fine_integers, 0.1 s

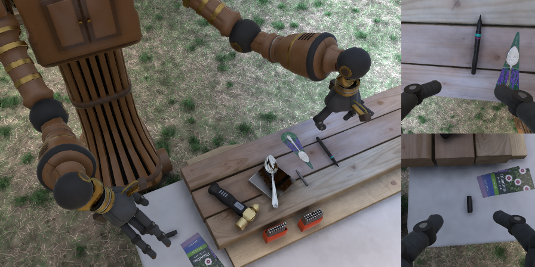R 671 -19 885, 7 56 -83, 100 0 8, 60, tips 0 -40 145, 23 101 131, 0 38 146, -23 102 129. L 636 570 913, 1 12 -99, -5 -99 -12, 60, tips 0 39 137, 23 -103 129, 0 -38 138, -23 -103 129. Camera 1084 -63 1713, -56 26 -79, 41 91 0
67092,-1879,88491,-18879,-19331,-6584,5977,0,-3959,14496,2303,10076,13089,0,3788,14643,-2303,10214,12923,63551,56981,91330,-30249,756,-55,5989,0,3949,13664,2303,-10251,12925,0,-3810,13833,-2303,-10295,12869

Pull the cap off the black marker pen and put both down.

done
